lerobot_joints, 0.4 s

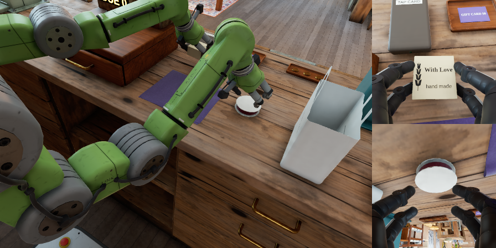R joints 14 10 53 65 140 114 57, 663 -356 970, 54 -19 -82, 33 94 0, 54, tips 18 -35 147, 18 35 147, -18 35 147, -18 -35 147. L joints -27 61 16 24 8 -78 134, 797 -98 973, 61 -6 -79, -10 -99 0, 54, tips 18 35 146, 18 -35 146, -18 -34 146, -18 36 146. Torso joints 647. Camera 51 -458 1414, 63 32 -71, 51 -86 7
{"right_j1.pos": 13.9, "right_j2.pos": 9.5, "right_j3.pos": 53.0, "right_j4.pos": 65.0, "right_j5.pos": 139.5, "right_j6.pos": 113.6, "right_j7.pos": 57.0, "right_grip.pos": 42, "right_thumb_x.pos": 18.5, "right_thumb_y.pos": -34.6, "right_thumb_z.pos": 146.6, "right_index_x.pos": 18.4, "right_index_y.pos": 34.9, "right_index_z.pos": 146.7, "right_middle_x.pos": -18.4, "right_middle_y.pos": 34.8, "right_middle_z.pos": 146.7, "right_ring_x.pos": -18.4, "right_ring_y.pos": -34.6, "right_ring_z.pos": 146.6, "left_j1.pos": -26.5, "left_j2.pos": 61.1, "left_j3.pos": 16.1, "left_j4.pos": 24.1, "left_j5.pos": 8.0, "left_j6.pos": -77.7, "left_j7.pos": 134.1, "left_grip.pos": 43, "left_thumb_x.pos": 18.4, "left_thumb_y.pos": 35.0, "left_thumb_z.pos": 146.4, "left_index_x.pos": 18.4, "left_index_y.pos": -34.9, "left_index_z.pos": 146.2, "left_middle_x.pos": -18.4, "left_middle_y.pos": -34.2, "left_middle_z.pos": 146.0, "left_ring_x.pos": -18.4, "left_ring_y.pos": 35.8, "left_ring_z.pos": 146.1, "t1.pos": 646.9}

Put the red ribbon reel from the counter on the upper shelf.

{"right_j1.pos": 13.8, "right_j2.pos": 13.3, "right_j3.pos": 49.9, "right_j4.pos": 62.5, "right_j5.pos": 142.1, "right_j6.pos": 110.0, "right_j7.pos": 57.8, "right_grip.pos": 59, "right_thumb_x.pos": 18.4, "right_thumb_y.pos": -47.5, "right_thumb_z.pos": 146.7, "right_index_x.pos": 18.4, "right_index_y.pos": 47.2, "right_index_z.pos": 146.7, "right_middle_x.pos": -18.4, "right_middle_y.pos": 47.2, "right_middle_z.pos": 146.7, "right_ring_x.pos": -18.4, "right_ring_y.pos": -47.4, "right_ring_z.pos": 146.6, "left_j1.pos": -26.6, "left_j2.pos": 60.9, "left_j3.pos": 16.3, "left_j4.pos": 24.2, "left_j5.pos": 8.1, "left_j6.pos": -77.9, "left_j7.pos": 134.1, "left_grip.pos": 31, "left_thumb_x.pos": 18.4, "left_thumb_y.pos": 25.3, "left_thumb_z.pos": 144.4, "left_index_x.pos": 18.4, "left_index_y.pos": -19.1, "left_index_z.pos": 143.4, "left_middle_x.pos": -18.4, "left_middle_y.pos": -20.1, "left_middle_z.pos": 143.3, "left_ring_x.pos": -18.4, "left_ring_y.pos": 19.5, "left_ring_z.pos": 143.0, "t1.pos": 646.9}
